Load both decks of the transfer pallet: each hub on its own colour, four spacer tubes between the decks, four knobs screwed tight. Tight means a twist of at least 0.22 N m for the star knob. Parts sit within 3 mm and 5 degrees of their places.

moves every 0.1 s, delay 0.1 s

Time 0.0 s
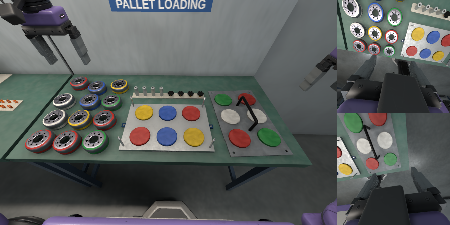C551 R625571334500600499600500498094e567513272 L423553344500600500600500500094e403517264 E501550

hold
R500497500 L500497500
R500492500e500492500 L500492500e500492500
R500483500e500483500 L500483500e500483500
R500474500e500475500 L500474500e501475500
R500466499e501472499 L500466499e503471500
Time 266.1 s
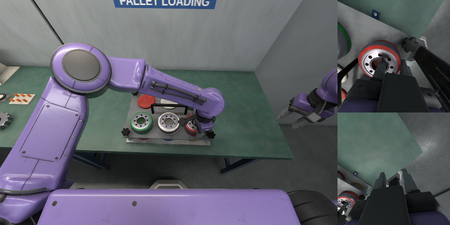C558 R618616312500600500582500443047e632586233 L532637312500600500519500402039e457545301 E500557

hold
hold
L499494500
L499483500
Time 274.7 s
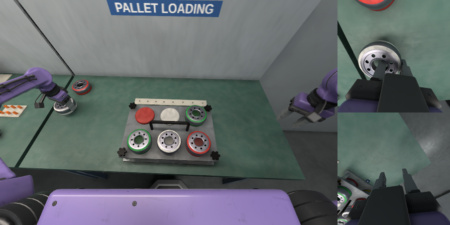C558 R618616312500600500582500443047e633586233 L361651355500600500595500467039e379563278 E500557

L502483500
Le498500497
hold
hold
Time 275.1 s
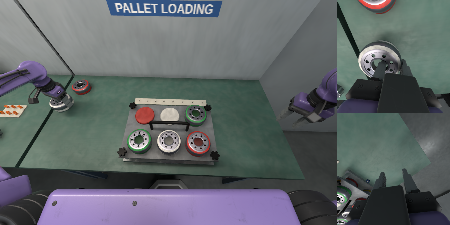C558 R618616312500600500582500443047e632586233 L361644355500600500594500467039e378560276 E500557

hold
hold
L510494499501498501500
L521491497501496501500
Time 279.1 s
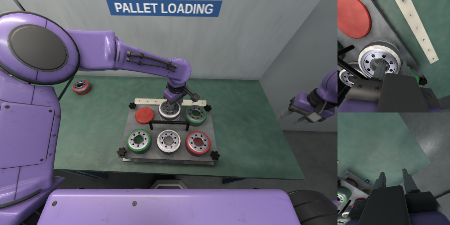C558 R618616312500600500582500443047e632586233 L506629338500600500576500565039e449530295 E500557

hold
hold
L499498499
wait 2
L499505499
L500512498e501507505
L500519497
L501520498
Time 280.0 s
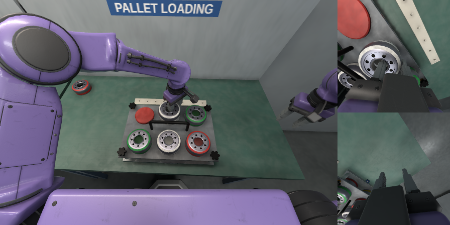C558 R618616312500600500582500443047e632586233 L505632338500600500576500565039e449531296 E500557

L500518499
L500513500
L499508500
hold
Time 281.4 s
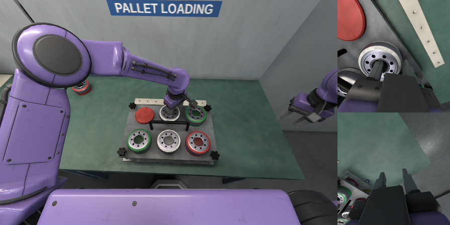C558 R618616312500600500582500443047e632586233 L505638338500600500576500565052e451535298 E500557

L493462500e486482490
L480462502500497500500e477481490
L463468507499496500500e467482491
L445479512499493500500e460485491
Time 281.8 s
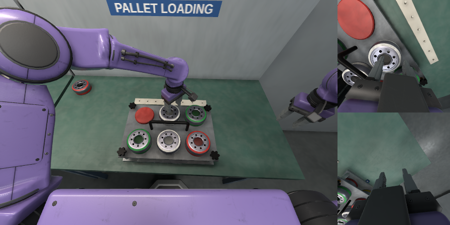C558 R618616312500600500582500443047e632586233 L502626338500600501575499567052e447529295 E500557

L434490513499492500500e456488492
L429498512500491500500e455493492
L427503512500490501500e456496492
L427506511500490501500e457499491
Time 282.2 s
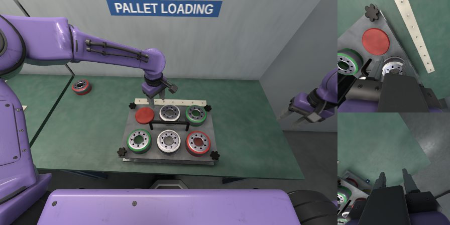C558 R618616312500600500582500443047e632586233 L482623342500600500568499573052e433525292 E500557

L427507509500490501500e458501490
L427508509500490501500
L428507509500490500500
L428506510500490500500e463507489
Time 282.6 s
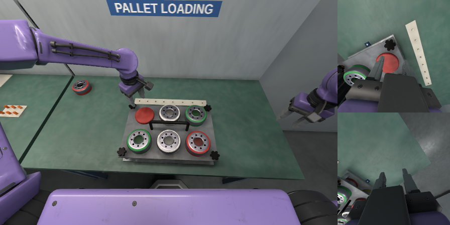C558 R618616312500600500582500443047e632586233 L458625346500600501560500580052e419525289 E500557

L428505511500490500500e464509489
L427506512500490501500e466511490
L427509511500490501500e468513491
L426512510500490501500e470515492
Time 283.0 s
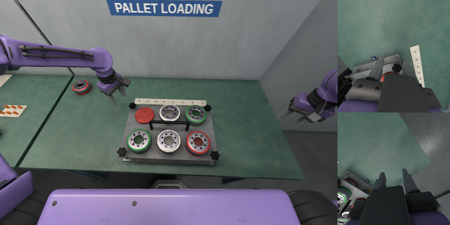C558 R618616312500600500582500443047e632586233 L435627349500600501550499586052e407527285 E500557

L425512510500491501500e472517492
L425511511500490501500e474519494
L426511512500490500500
L427511512500490500500
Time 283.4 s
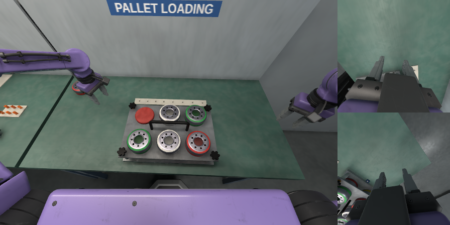C558 R618616312500600500582500443047e632586233 L411631353500600500541500591052e397533282 E500557

L426510512500490500500
L426509511500491501500e484525501
L426509509500490501500e485527502
L427511507500491501500e487529504
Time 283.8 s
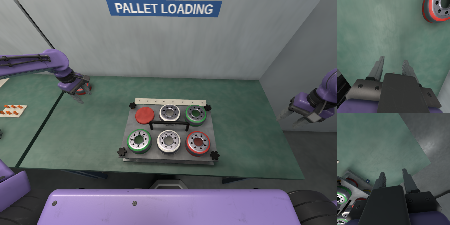C558 R618616312500600500582500443047e632586233 L387634356500600500530500595052e391540282 E500557

L428512506500490501500e490532507
L434515507501491501500
L443518509501492501500
L458520509501494501500
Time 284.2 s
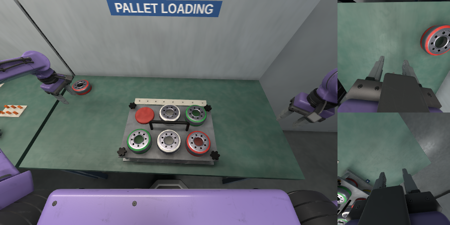C558 R618616312500600500582500443047e632586233 L364638358500600500520500598052e387550284 E500557

L474520507
L488517505
hold
hold
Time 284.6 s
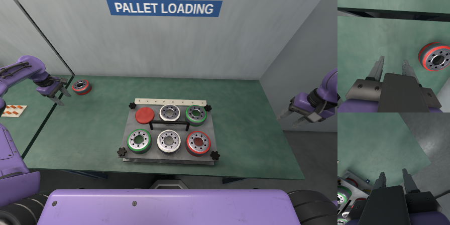C558 R618616312500600500582500443047e632586233 L355644360500600500516500599052e388560288 E500557

L500501501500500500500
hold
hold
L500500500
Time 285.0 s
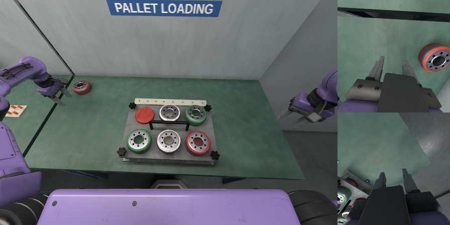C558 R618616312500600500582500443047e632586233 L355645361499600500516500599052e389562289 E500557

B501500500
B509500500
B524500500
B540500500
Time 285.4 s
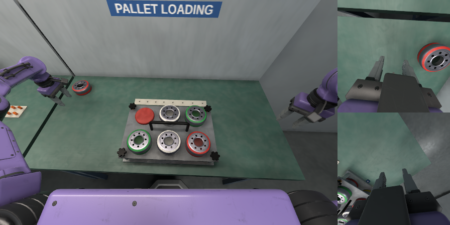C557 R618616313500600500582500443047e632586234 L355644361499600500516500599052e389562290 E500557

B550500500
B553500499
B547500499
B535500500
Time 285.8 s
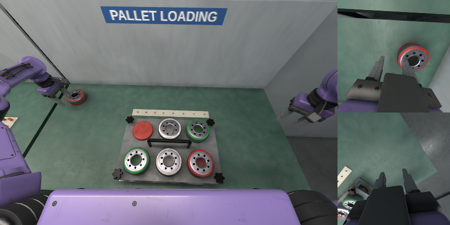C558 R618616312500600499582500443047e632586229 L355645360500600499516501599052e389561285 E500557

B519500500
hold
hold
hold
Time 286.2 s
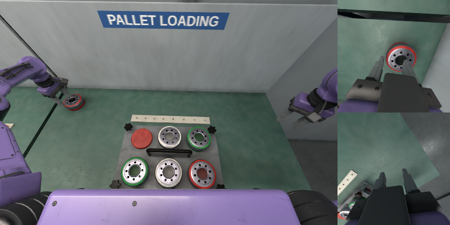C558 R618616312500600499582500443047e632586233 L355645360499600500516500599052e389562289 E500557

hold
hold
L501507499
L502513496
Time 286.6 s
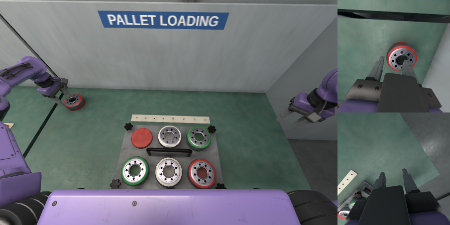C558 R618616312500600500582500443047e632586233 L355645360499600500516500599052e389562289 E500557

L502520494
L501523496
L500524497
L500523499
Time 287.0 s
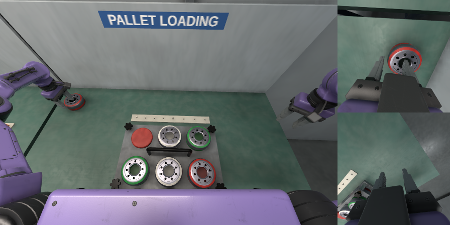C558 R618616312500600500582500443047e632586233 L356651359500600500516500599052e389563289 E500557

L499518499
L500514499
L500508499
L500504500
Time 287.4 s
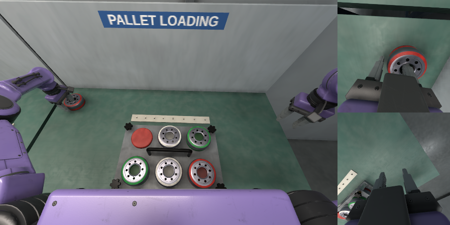C558 R618616312500600500582500443047e632586233 L356657359500600500516500599052e389567290 E500557

hold
L500501500500500500476
L500500500
hold
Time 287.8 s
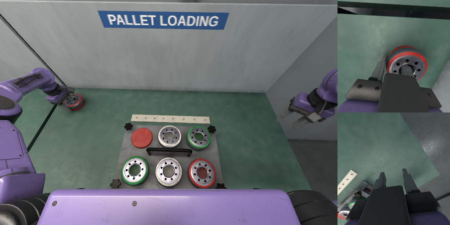C558 R618616312500600500582500443047e632586233 L356658359499600500516500599039e389568290 E500557

hold
L500499500
L499491500
L499482500
L499469501
L500462501
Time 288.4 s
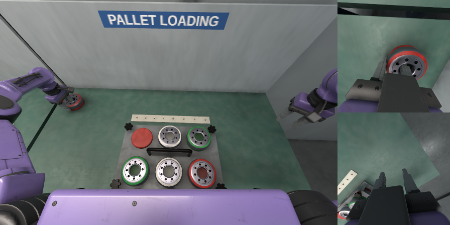C558 R618616312500600500582500443047e633586233 L356656358499600499516501599039e390567290 E500557

L501463500
L501471499
L501483499
L500491500
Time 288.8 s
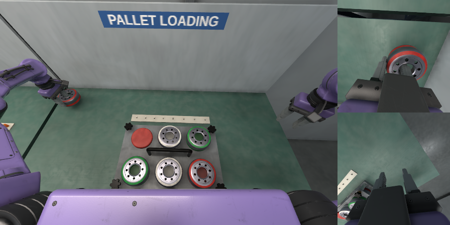C558 R618616312500600500582500443047e632586233 L355646359499600499516501599039e388560288 E500557

hold
hold
hold
hold
hold
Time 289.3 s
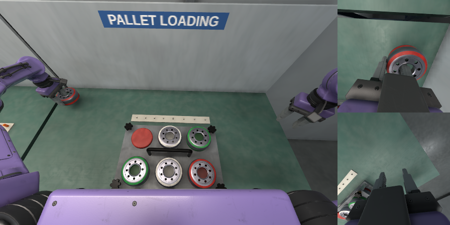C558 R618616312500600500582500443047e632586233 L355644359499600499516501599039e388559288 E500557

L501497500
L502497500501500500500
hold
L501497500
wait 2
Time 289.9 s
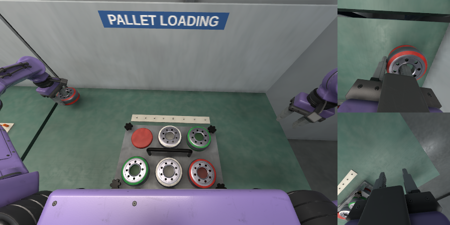C558 R618616312500600500582500443047e632586233 L356644359499600499516501599039e388559288 E500557

L500498500501500500500
L501497500
L504490499501501500500
L510482496501502500500
L523475490501506500500e490472482
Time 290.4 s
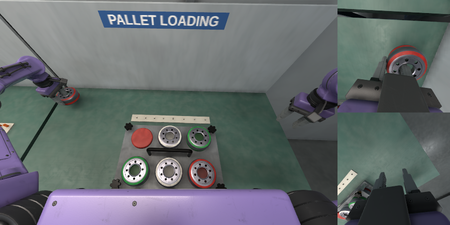C558 R618616312500600500582500443047e633586233 L356643359499600500516500599039e388558287 E500557

L537472482501510500500
L548473474500514500500
L556475470500516499500
L560481466500517499500e492468467
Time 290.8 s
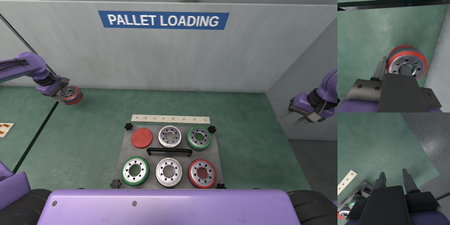C558 R618616312500600500582500443047e633586233 L367635353499600500527500596039e385547280 E500557

L563486464500517499500e494473469
L564490464500518499500e497477473
L565491464500518499500e500479478
L564492465500518499500e503481483
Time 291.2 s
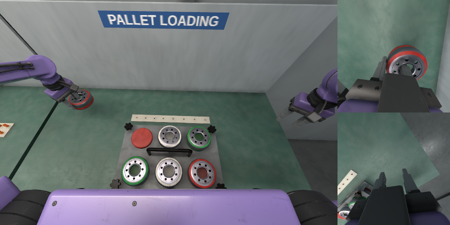C558 R618616312500600500582500443047e633586233 L387631343499600501545500589039e383537270 E500557

L564492466500518499500e505482486
L563492466500517500500e507483489
L563491465500517500500e509484492
L563491465500518499500e510485494
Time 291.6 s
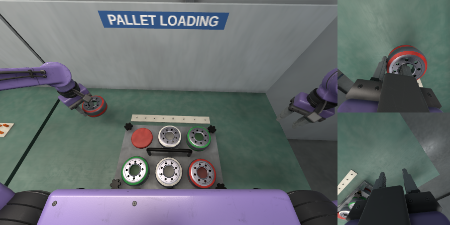C558 R618616312500600500582500443047e632586233 L407629332499600501562500578039e385531265 E500557

L564490466500518499500e512485498
L563491466500518499500e514485500
L562492465500518499500e516486503
L562492463500518499500e518486504
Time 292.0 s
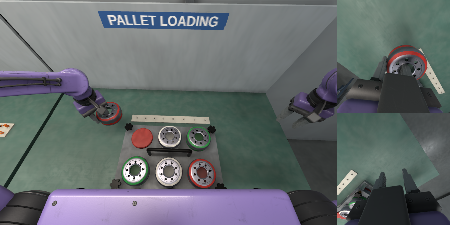C558 R618616312500600500582500443047e632586233 L427627322499600501576501565039e389526264 E500557

L562492463500517499500e521486508
L560493464500517499500e525486510
L557496466500517499500e526489514
L550502470500515499500
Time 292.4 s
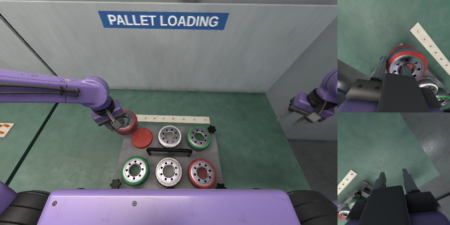C558 R618616312500600500582500443047e632586233 L447625311499600501587501549039e396520266 E500557

L542506475500512499500
L528511483499508499500
L517513490499505498500
L508510495
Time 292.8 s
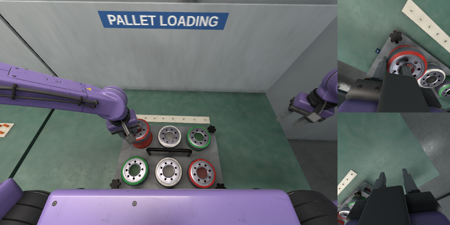C558 R618616312500600500582500443047e632586233 L459627303498600501593501537039e404517271 E500557

hold
L501501499
hold
hold
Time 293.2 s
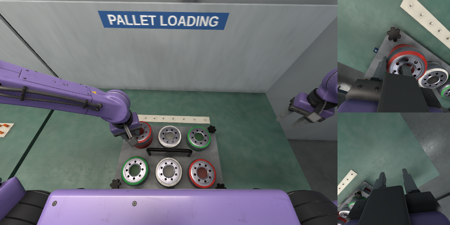C558 R618616312500600500582500443047e632586233 L460630302500600500593500535039e406518274 E500557

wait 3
L500499500
hold
hold
L500498500
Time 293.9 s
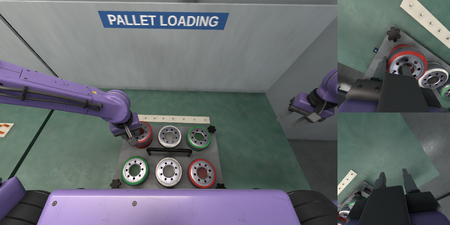C558 R618616312500600500582500443047e632586233 L460630303500600500594500535039e406518274 E500557

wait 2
L500504499
L501511498e505505508
L501516497e508507512
L500518498e508506512
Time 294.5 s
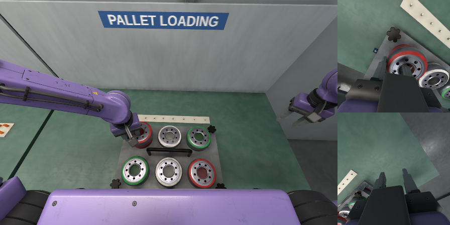C558 R618616312500600500582500443047e632586233 L460631303500600500593500536039e407518275 E500557

L500514499e507506510
L500510499e505505507
Le502503505
L500501499
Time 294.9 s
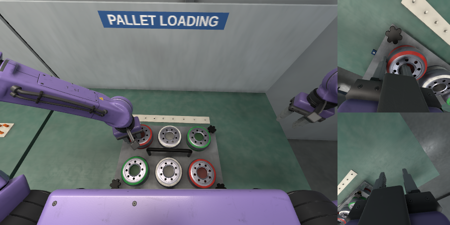C558 R618616312500600500582500443047e632586233 L460637302500600500593500536039e410520279 E500557

hold
hold
hold
L500502499499500500514
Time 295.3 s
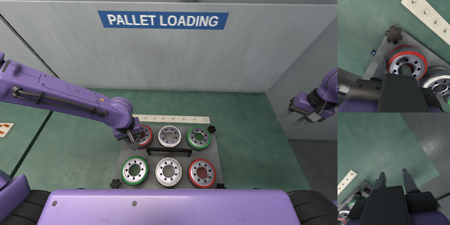C558 R618616312500600500582500443047e632586233 L460637302500600501594500535039e410520279 E500557

L500502499499500500513
hold
hold
L500495500
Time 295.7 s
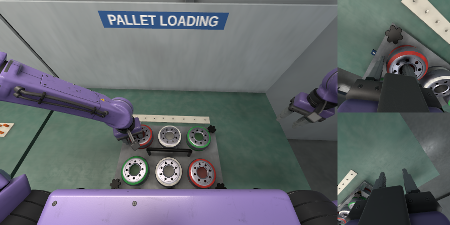C558 R618616312500600500582500443047e632586233 L460638302499600500594501535052e410520279 E500557

L499485499
L495473500
L489462500e472494468
L477457502e461498459
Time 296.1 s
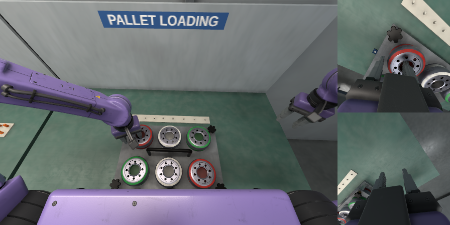C558 R618616312500600500582500443047e632586233 L460632302500600500593500536052e408519276 E500557

L463458505e454505452
L449465508e449514450
L440472510e442531452
L437479510e436553457
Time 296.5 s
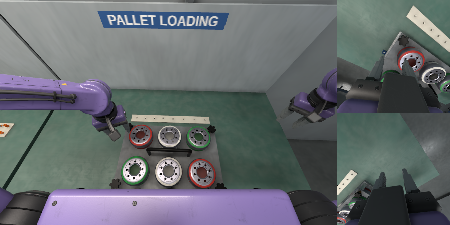C558 R618616312500600500582500443047e632586233 L448619304500600500593500536052e394519262 E500557

L438484509e432583465
L440488509e438606472
L439488510e453618477
L435489510
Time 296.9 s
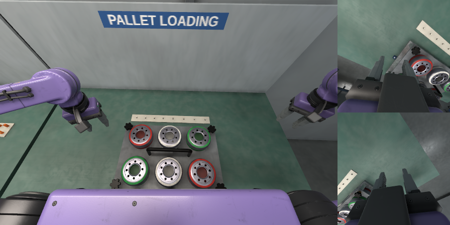C558 R618616312500600500582500443047e632586233 L429613307501600500594499535052e372543249 E500557

L431488510e487593479
L431488510e497563482
L437489508e500533484
L446490507e500514487
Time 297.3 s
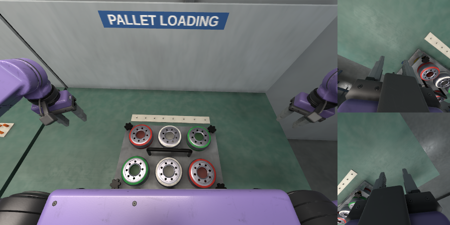C558 R618616312500600500582500443047e632586233 L408609310501600500594499535052e365576242 E500557

L460493505e500504492
L472496504e500500496
L484498502e500499498
L492499501
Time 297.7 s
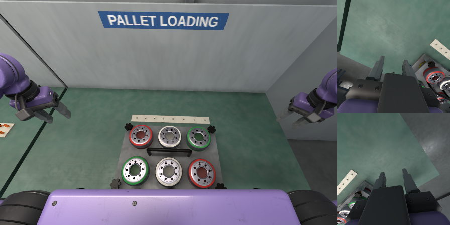C558 R618616312500600500582500443047e632586233 L395607312500600500594500535052e366580239 E500557

hold
hold
hold
hold
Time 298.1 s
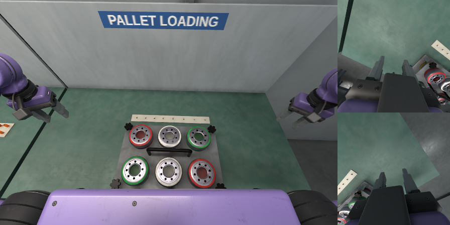C558 R618616312500600500582500443047e632586233 L394607312500600500594500535052e366580238 E500557

hold
hold
hold
hold
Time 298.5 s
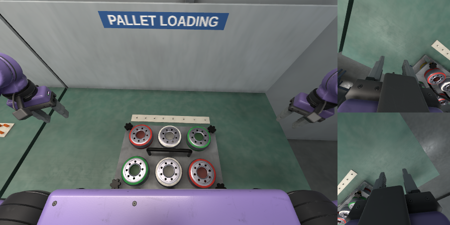C558 R618616312500600500582500443047e632586233 L394607312500600500594500535052e366580238 E500557

hold
hold
hold
hold
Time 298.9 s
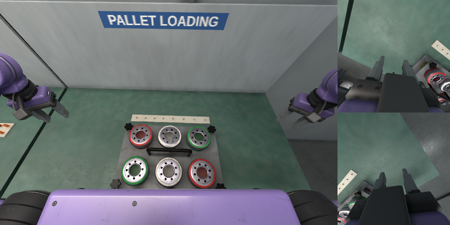C558 R618616312500600500582500443047e632586233 L394607312500600500594500535052e366580238 E500557

done
